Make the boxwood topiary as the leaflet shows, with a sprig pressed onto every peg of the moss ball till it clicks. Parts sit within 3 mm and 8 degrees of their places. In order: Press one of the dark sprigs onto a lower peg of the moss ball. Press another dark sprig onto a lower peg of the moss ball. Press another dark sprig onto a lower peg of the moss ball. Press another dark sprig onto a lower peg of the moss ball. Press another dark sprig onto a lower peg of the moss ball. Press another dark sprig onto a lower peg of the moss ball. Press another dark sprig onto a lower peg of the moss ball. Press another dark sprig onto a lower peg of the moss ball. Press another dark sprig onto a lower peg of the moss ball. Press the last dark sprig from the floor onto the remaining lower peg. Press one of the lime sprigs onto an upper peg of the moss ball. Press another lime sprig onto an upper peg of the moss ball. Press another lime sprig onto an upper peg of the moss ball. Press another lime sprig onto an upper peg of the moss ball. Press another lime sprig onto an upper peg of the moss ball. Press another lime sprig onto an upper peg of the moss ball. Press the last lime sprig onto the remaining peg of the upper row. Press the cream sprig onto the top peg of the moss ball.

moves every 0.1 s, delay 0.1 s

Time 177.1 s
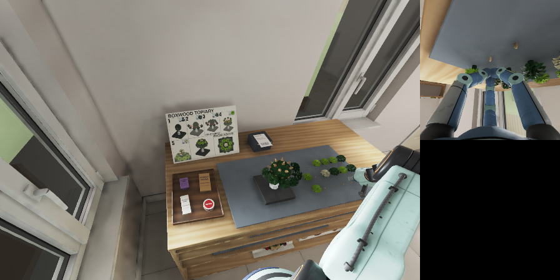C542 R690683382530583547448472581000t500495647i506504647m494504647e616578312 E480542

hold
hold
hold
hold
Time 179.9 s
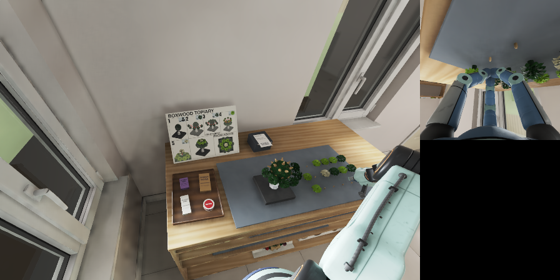C542 R690683382530583547448472581000t500495647i506504647m494504647e616578312 E480542

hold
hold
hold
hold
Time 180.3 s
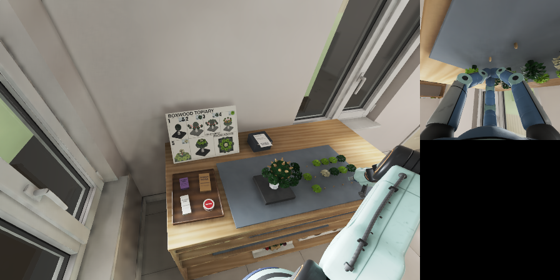C542 R690683382530583547448472581000t500495647i506504647m494504647e616578312 E480542

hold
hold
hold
E496502
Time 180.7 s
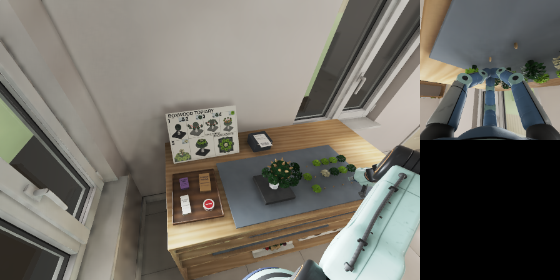C542 R690683382530583547448472581000t500495647i506504647m494504647e616578312 E480542

E477511
E446527
E413543
E389555
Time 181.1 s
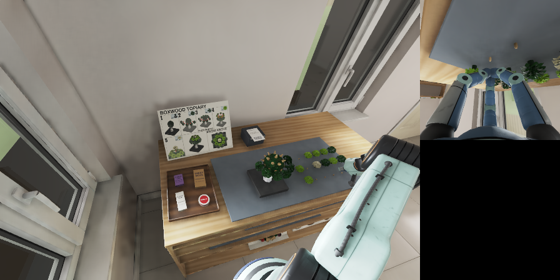C545 R669682406523583551438472574000t500495647i506504647m494504647e605576327 E473546

E383558
E396552
E425538
hold
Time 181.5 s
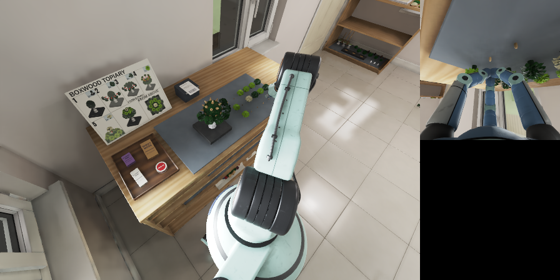C559 R570678468498583556412472538000t500495647i506504647m494504647e549572369 E446559

hold
hold
hold
hold
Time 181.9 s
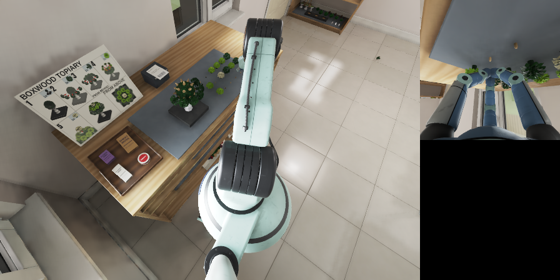C562 R547677475492583555408472529000t500495647i506504647m494504647e536571374 E440562

hold
hold
hold
hold
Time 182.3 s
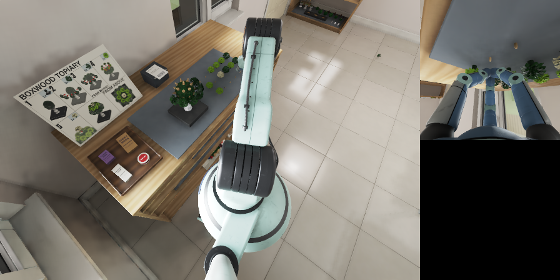C562 R547677475492583555408472529000t500495647i506504647m494504647e536571374 E440562

hold
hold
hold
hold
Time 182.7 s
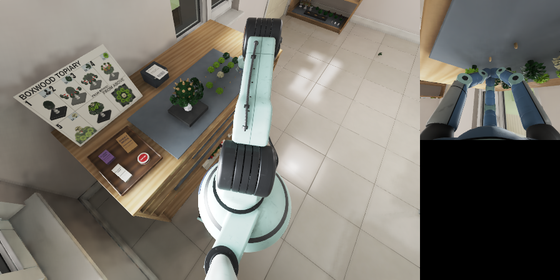C562 R547677475492583555408472529000t500495647i506504647m494504647e536571374 E440562

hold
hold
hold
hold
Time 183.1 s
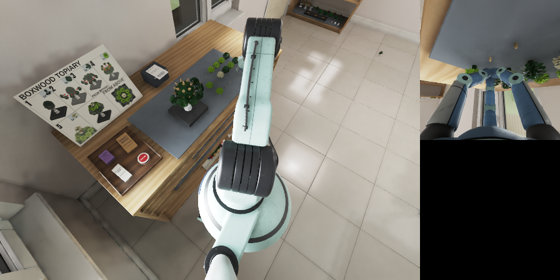C562 R547677475492583555408472529000t500495647i506504647m494504647e536571374 E440562

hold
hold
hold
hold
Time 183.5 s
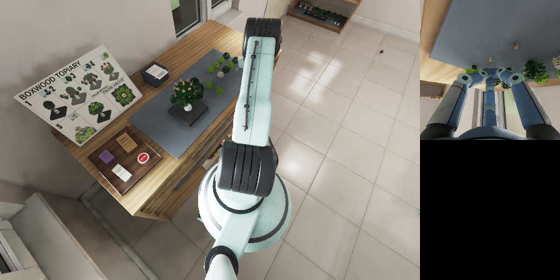C562 R547677475492583555408472529000t500495647i506504647m494504647e536571374 E440562

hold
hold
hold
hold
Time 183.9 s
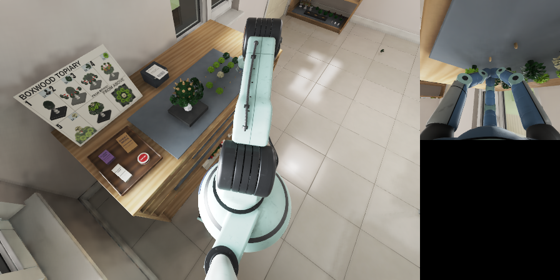C562 R547677475492583555408472529000t500495647i506504647m494504647e536571374 E440562

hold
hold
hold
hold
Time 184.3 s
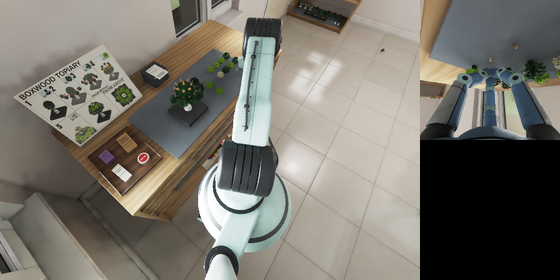C562 R547677475492583555408472529000t500495647i506504647m494504647e536571374 E440562

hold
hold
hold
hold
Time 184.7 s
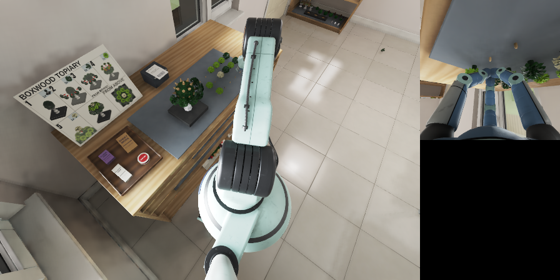C562 R547677475492583555408472529000t500495647i506504647m494504647e536571374 E440562

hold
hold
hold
R500493500
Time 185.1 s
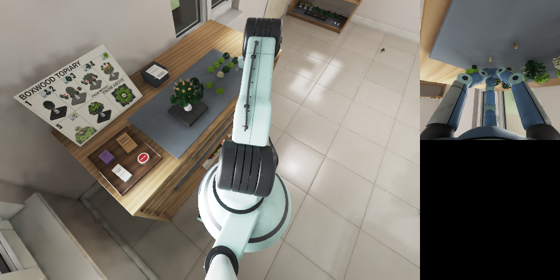C562 R547677475492583555408472529000t500495647i506504647m494504647e536571374 E440562

R500485499
R499477494499499500500
R498473489498498499500i480488485m520488485
R497469479496495498500t500512492i485491489m515491489
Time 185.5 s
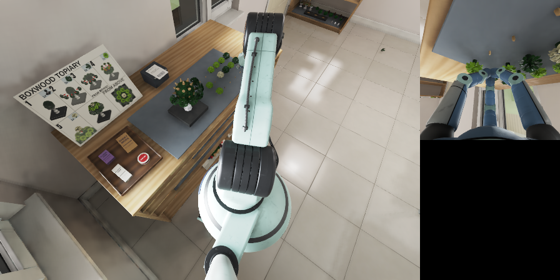C562 R547670473492583555408473528000t500495647i506504647m494504647e535563372 E440562

R495468470494493497500t500502497i496497496m504497496
R495469463492491497500t500488500i509505500m491505500
R494473460491490496500t500494500i505502500m496502500
R494476458491489495500t500484501i513508501m487508501
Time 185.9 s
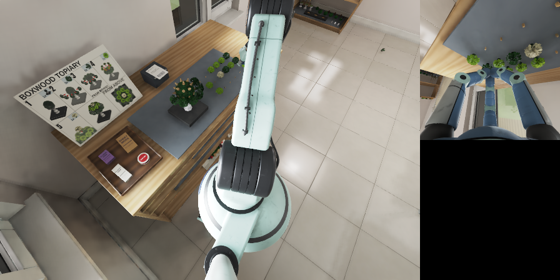C562 R545656460490588546404479520005t500489646i509505646m491505646e533545364 E440562

R492479458491488495500t500495500i505503500m495503500
R492480457490487495500t500487500i512507500m488507500
R492482456490487495500t500496500i505502500m495502500
R492484456490487495500t500490500i509505500m491505500
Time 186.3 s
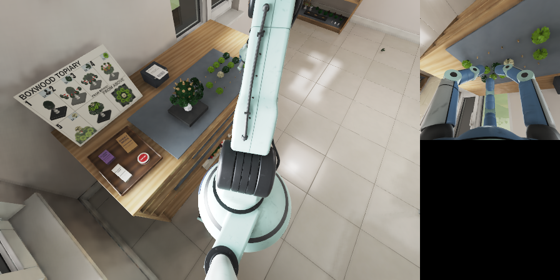C562 R542647441490594533401488505029t500477647i519511646m481511646e530531355 E440562

R492484455489486495500t500495500i505503500m495503500
R493486456489486495500t500493500i506504500m493504500
R493487456490485494500i505503500
R492488457490486494500t500496500
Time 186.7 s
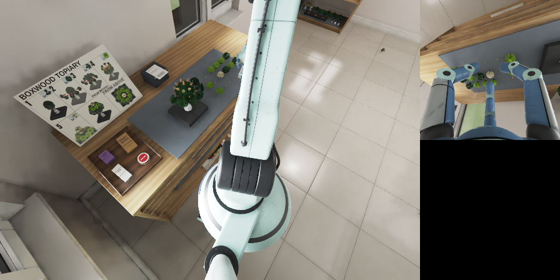C562 R539641422492598518401495486045t500469647i526515646m473515647e527521345 E440562

R492488458490486495500t500498500m498501500
R493490464491488496500
R495492470492489496500
R497495478494492497500
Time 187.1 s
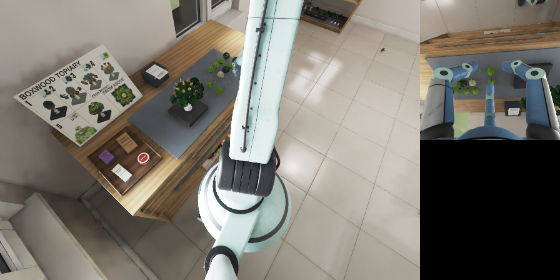C562 R536636404497600505405499468051t500466647i529517646m471517647e523515337 E440562

R498497485496495498500
R499498492497497499500
hold
hold
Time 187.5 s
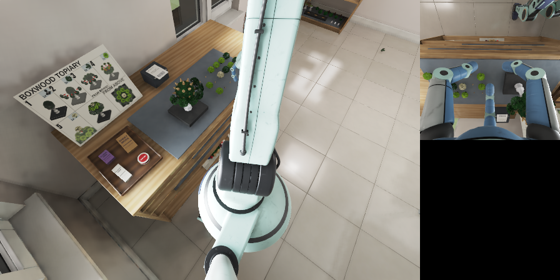C562 R535634399500600500408500461051t500466647i529517646m471517647e522514335 E440562

hold
hold
B500499500
B499497499
B498496499
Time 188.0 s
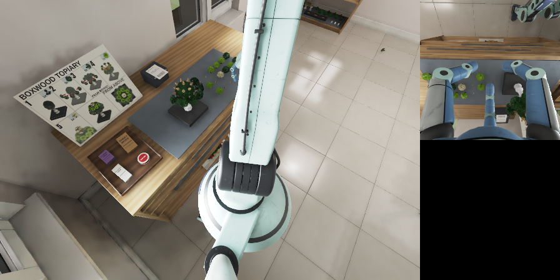C562 R535634399500600500408500461051t500466647i529517646m471517647e523514336 E440562

B498495499
R500500500 B498493499
B498492498
B497491498
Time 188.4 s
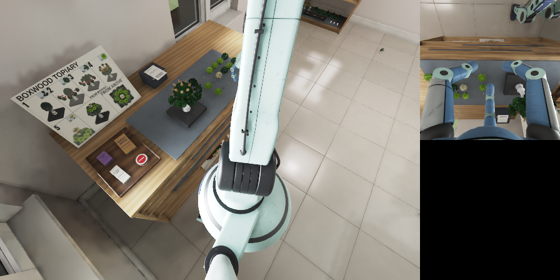C562 R535634399500600500408500461051t500466647i529517646m471517647e523514336 E440562

B496489498
B496488498
B495487497
B495486497
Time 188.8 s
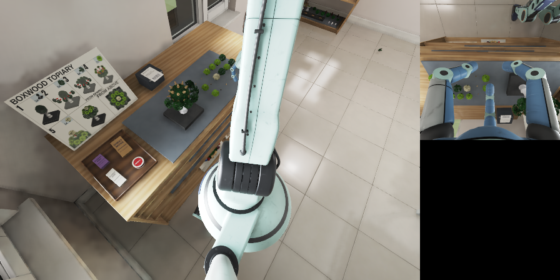C562 R535635399500600500408500461051t500466647i529517646m471517647e523514336 E440562

B495484497
B494483496
B494482496
B494481496
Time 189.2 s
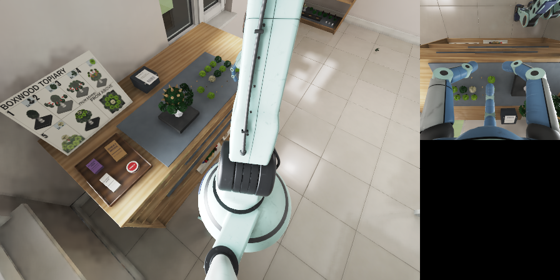C562 R535635399500600500408500461051t500466647i529517646m471517647e523514336 E440562

B493479496
B492478495
B492477495
B492476495
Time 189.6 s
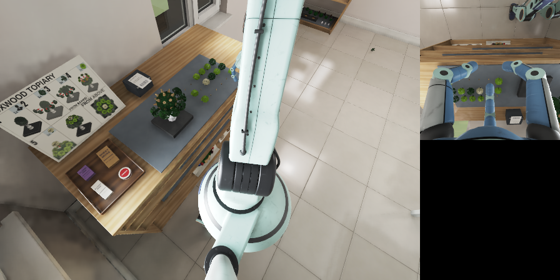C562 R535635399500600500408500461051t500466647i529517646m471517647e523514336 E440562

B492475495
B491474495
B491473494
B490472494
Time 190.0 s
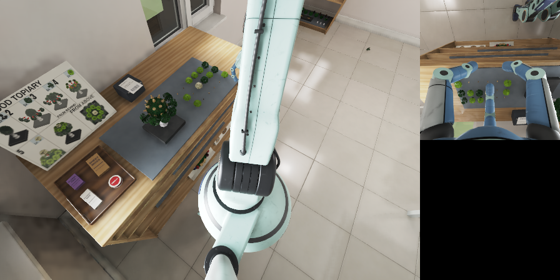C562 R535634399500600500408500461051t500466647i529517646m471517647e524514337 E440562

B490471494
B490470494
B490469493
B489468493
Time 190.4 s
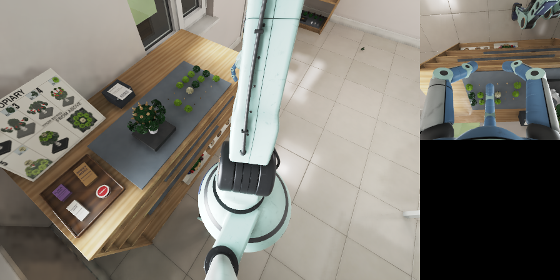C562 R535635399500600500408500461051t500466647i529517646m471517647e524514337 E440562

B488467493
B488467493
B489466493
B489465493
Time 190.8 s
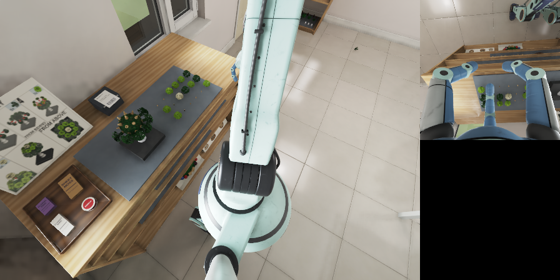C562 R535635399500600500408500461051t500466647i529517646m471517647e524514337 E440562

B488464493
B487463492
B487463492
B487463492
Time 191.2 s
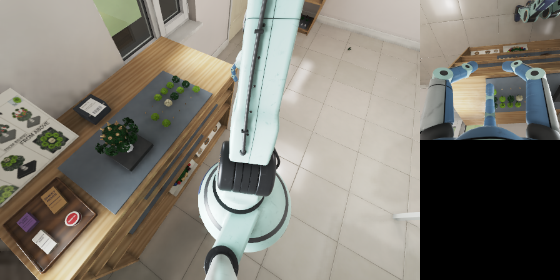C562 R535635399500600500408500461051t500466647i529517646m471517647e524514337 E440562

B487462492
B487461492
B486460492
B486460492
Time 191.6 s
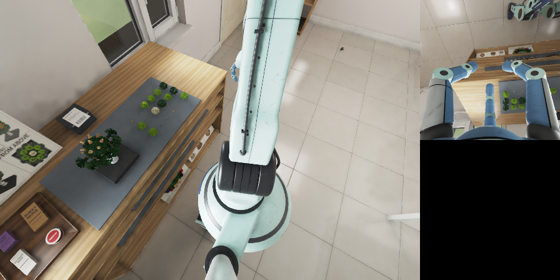C562 R535635399500600500408500461051t500466647i529517646m471517647e524514337 E440562

B486460492
B486459491
B486460491
B486459491
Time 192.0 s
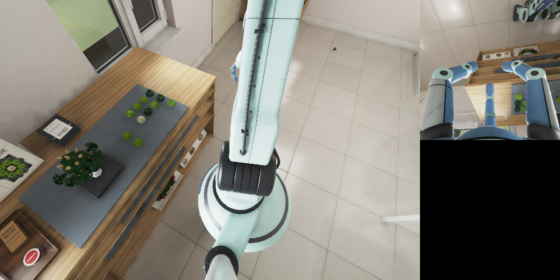C562 R535635399500600500408500461051t500466647i529517646m471517647e524514337 E440562

B486459492
B486458491
B486459491
B486459491
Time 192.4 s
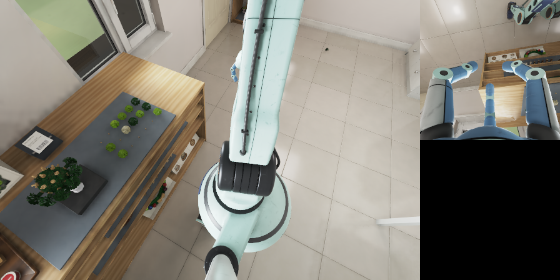C562 R535635399500600500408500461051t500466647i529517646m471517647e524514337 E440562

B486459492
B486459492
B486458491
B486459491
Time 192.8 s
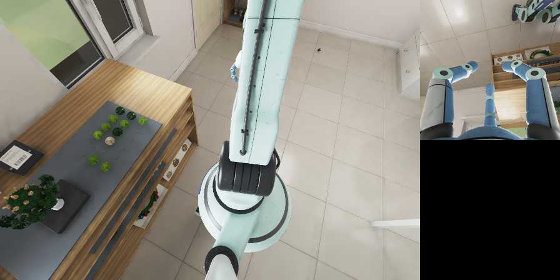C562 R535635399500600500408500461051t500466647i529517646m471517647e524514337 E440562

B486460492
B486459492
B486459491
B486459491
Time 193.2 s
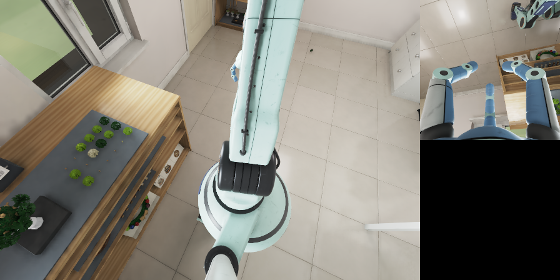C562 R535634399500600500408500461051t500466647i529517646m471517647e524514337 E440562

B486460492
B486460492
B487461492
B487461492
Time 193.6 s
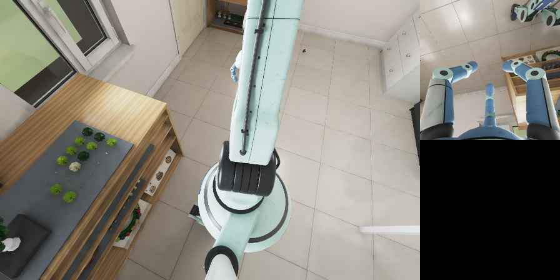C562 R535635399500600500408500461051t500466647i529517646m471517647e524514337 E440562

B487462492
B486462492
B487462492
B487463492
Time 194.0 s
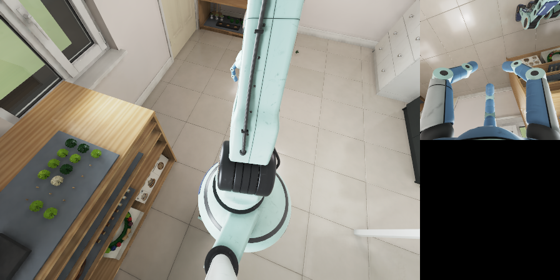C562 R535635399500600500408500461051t500466647i529517646m471517647e524514337 E440562

B488464492
B488465493
B488465493
B488466493
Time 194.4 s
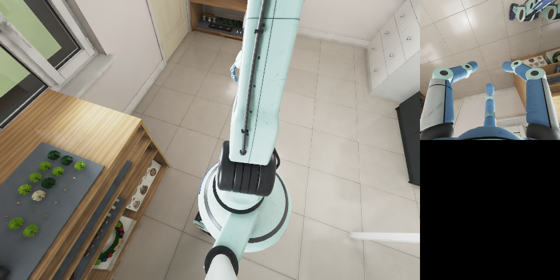C562 R535635399500600500408500461051t500466647i529517646m471517647e524514337 E440562

B489467493
B489468493
B489469493
B490470494
